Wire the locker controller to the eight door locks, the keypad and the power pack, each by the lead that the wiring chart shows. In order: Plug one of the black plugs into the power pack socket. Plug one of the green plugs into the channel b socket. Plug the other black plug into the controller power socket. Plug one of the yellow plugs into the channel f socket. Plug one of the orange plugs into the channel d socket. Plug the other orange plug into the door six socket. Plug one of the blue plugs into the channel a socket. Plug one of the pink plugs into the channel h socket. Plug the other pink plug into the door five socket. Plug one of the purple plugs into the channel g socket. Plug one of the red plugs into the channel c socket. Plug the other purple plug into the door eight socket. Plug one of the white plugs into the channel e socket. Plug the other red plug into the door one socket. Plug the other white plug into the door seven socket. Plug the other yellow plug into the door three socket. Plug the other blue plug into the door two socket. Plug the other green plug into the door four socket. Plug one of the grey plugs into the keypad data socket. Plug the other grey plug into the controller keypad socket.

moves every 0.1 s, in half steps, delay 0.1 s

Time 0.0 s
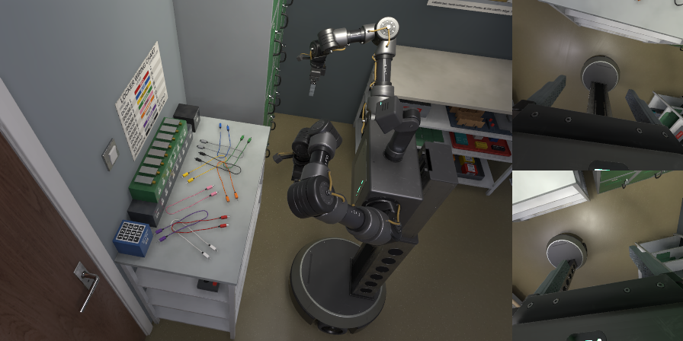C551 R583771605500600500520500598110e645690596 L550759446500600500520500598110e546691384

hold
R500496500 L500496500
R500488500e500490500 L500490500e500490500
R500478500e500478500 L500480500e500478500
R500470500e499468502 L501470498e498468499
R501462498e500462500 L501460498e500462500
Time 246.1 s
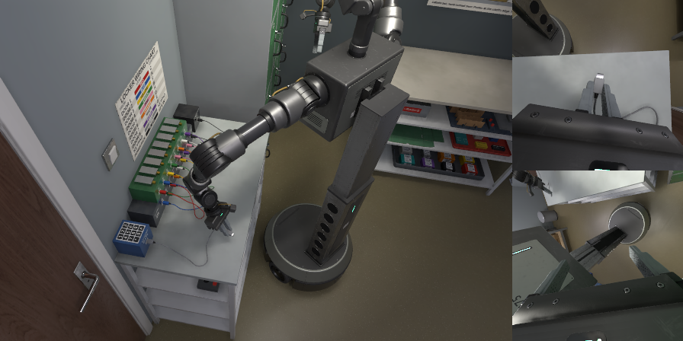C551 R579721602491583445504555583110e648639653 L486825433540590483462500408016e475706429

L437450516501406496500
L438448514501406496500
L443446513501406498500e520458477
L447446511503406499500e526450474
L448448514504404498500e530450472
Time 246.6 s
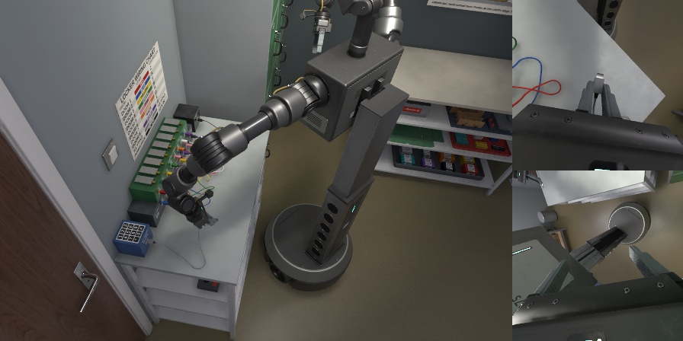C551 R579721602491583445504555583110e648639653 L469811437542588521546499411016e478695425

L450452515504404498500e538460468
L451460516503404499500e552468458
L455468514504406501500
L457474515504404501500
L458482516504404501500
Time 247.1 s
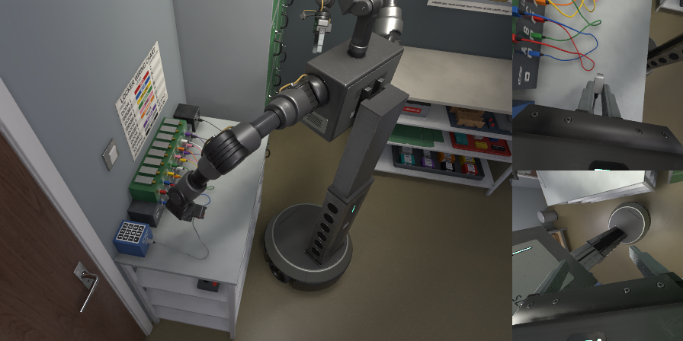C551 R579721602491583445504555583110e648639653 L455799441510587548598500480016e490685416

L457490515503404502500
L455498514503404502500
L455508514503404502500
L452518514502406504500
L447540515501410503500e478546507
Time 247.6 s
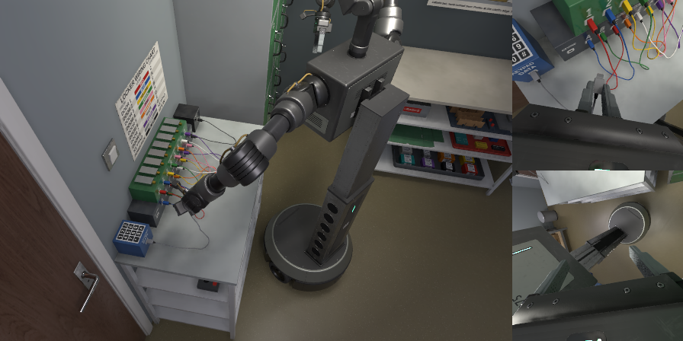C551 R579721602491583445504555583110e648639653 L444797445466585540576499565016e502686407

L441562516501418503500e436556535
L437582519499438502500e396550570
L439594517499460502500e381550594
L443586513499480502500
L456570509497492501500
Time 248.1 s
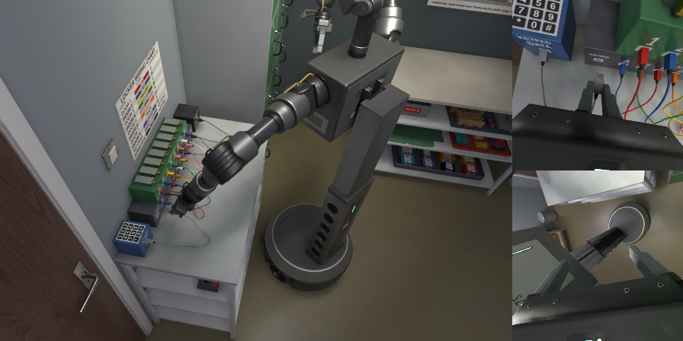C551 R579720602491583445504555583110e648639653 L428815449447584512521499598016e483699420

L471544505
L484524502
L493510500e497512508
L498502499500500500500
hold
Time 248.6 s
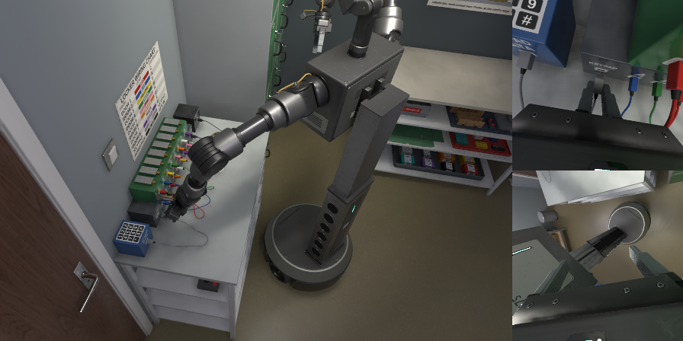C551 R579721601491583445504555583110e648639653 L420826451446584509518500598016e474707431

hold
hold
hold
hold
L493500503
L488500504
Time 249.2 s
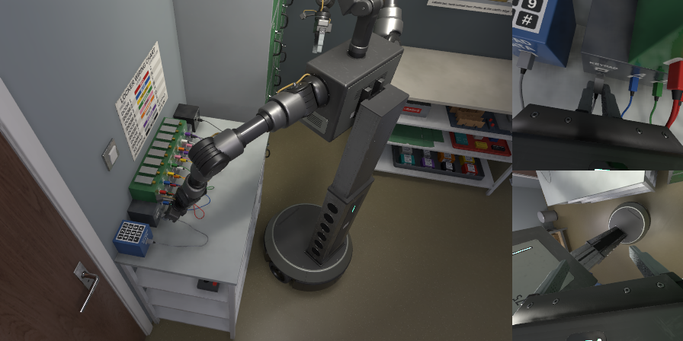C551 R579721602491583445504555583110e648639653 L420826450446584509518500598016e474707431

L485500505
L483500503
L482500505
L481500504
L476502503
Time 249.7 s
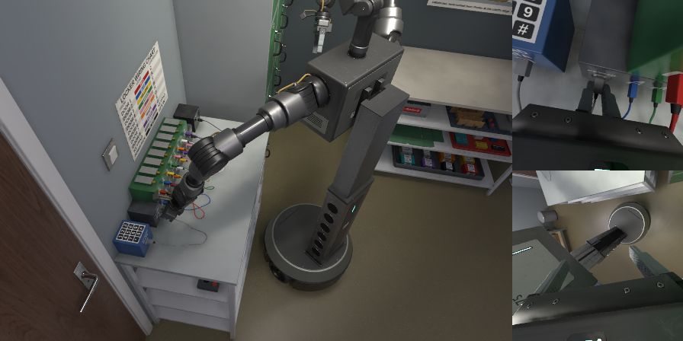C551 R580721602491583445504555583110e648639653 L417826451447584509518500598016e473708432

L473502504
L479502503
hold
L486502500
L491502499
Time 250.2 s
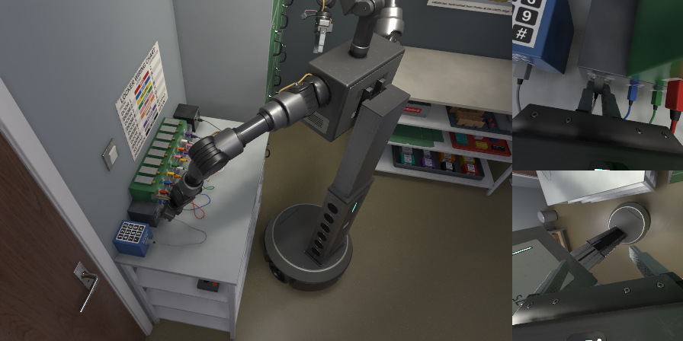C551 R580721602491583445503555583110e648639653 L416826451447585509518500598016e473709433

L497502498
L499500497
hold
hold
L498500499500500500514
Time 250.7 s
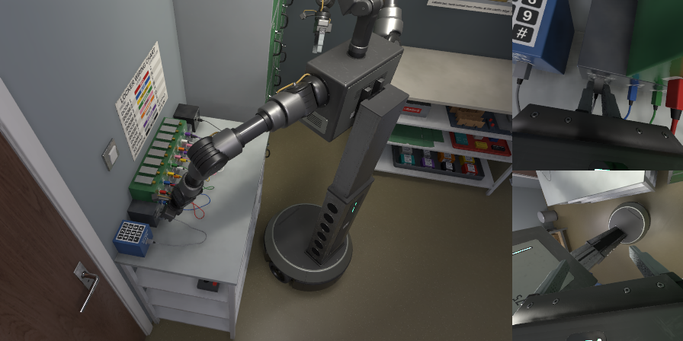C551 R579721602491583445504555583110e648639653 L416826451446584509518500598016e473709433

L498500499500500500510
hold
hold
L503498499
L513486499
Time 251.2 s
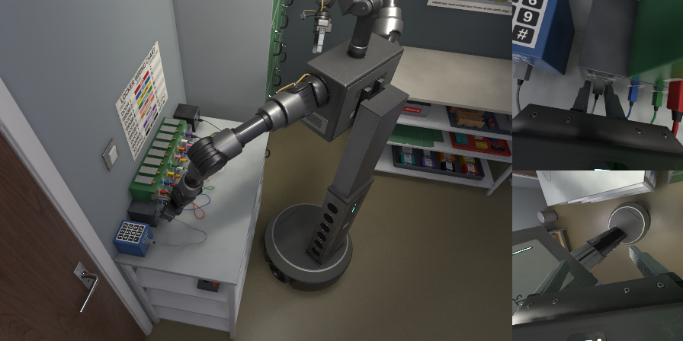C551 R579721602491583445504555583110e648639653 L415826451446584509518500598026e473709433

L521470497
L538444494
L552422491500500500524
L560408492e565430438
L568406492
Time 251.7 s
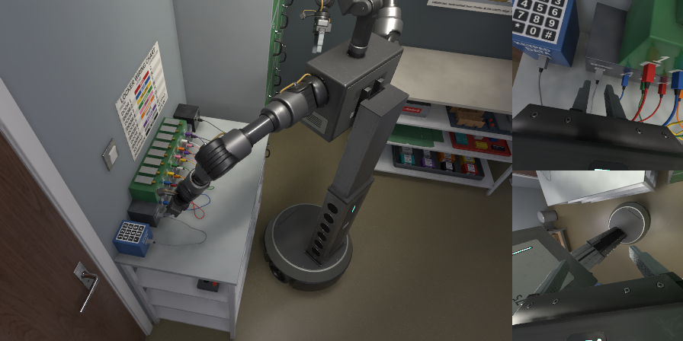C551 R579721602491583445504555583110e648639653 L425812449446584509517500599034e481699422

L573420495499502497500
L577442500501502496500
L585470506500500493500
L592492510500500493500
L600492508500500493500
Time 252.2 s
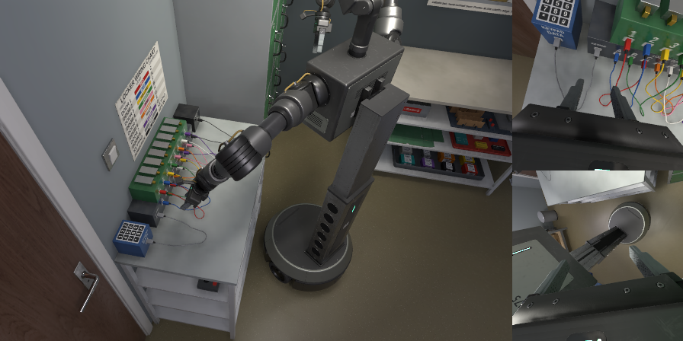C551 R579721602491583445504555583110e648639653 L446796449449586509518500598050e497684411

L605480504500500493500e544472481
L591476500499500494500e546474480
L569480500
L548492500499500497500
L526504500
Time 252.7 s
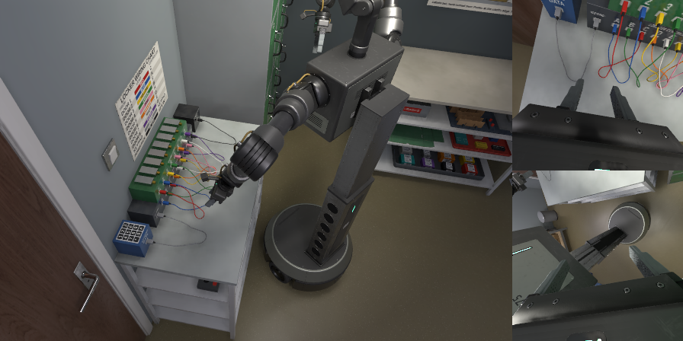C551 R580720602491583445504555583110e648639653 L470792450453588508518500598050e507678406

L511508502
L502504501
hold
hold
hold
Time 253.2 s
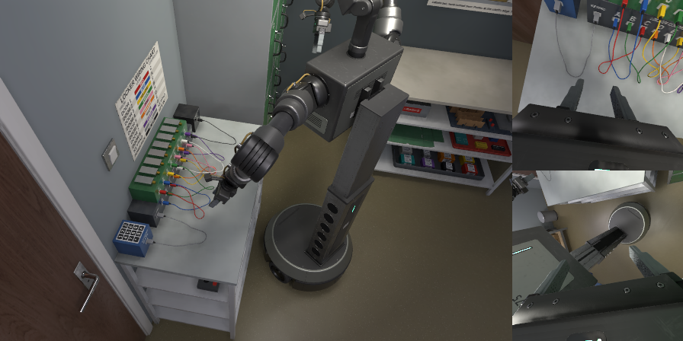C551 R579721602491583445504555583110e648639653 L472793450454588508518500598050e508678406

hold
hold
hold
hold
hold
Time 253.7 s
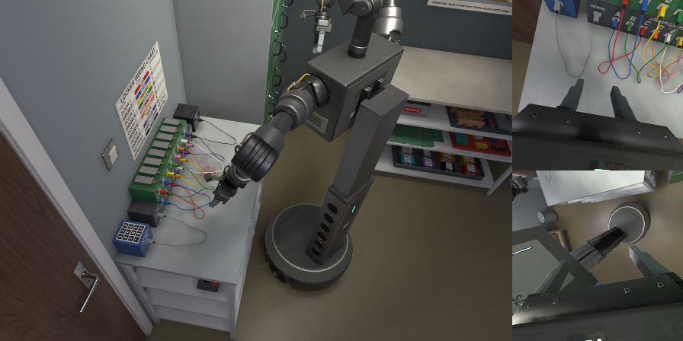C551 R579721602491583445504555583110e648639653 L472793450454588508518500598050e508678406

hold
hold
hold
hold
hold
hold
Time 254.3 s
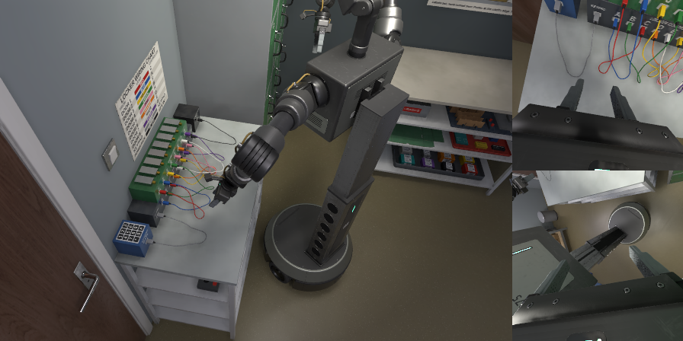C551 R579721602491583445504555583110e648639653 L472793450454588508518500598050e508678406

hold
hold
hold
hold
hold
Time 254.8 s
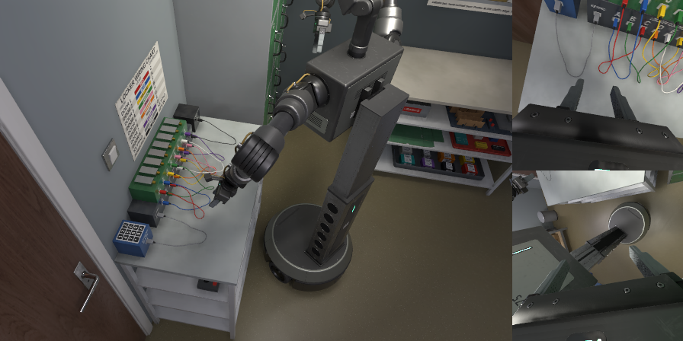C551 R579721602491583445504555583110e648639653 L472793450454588508518500598050e508678406

done
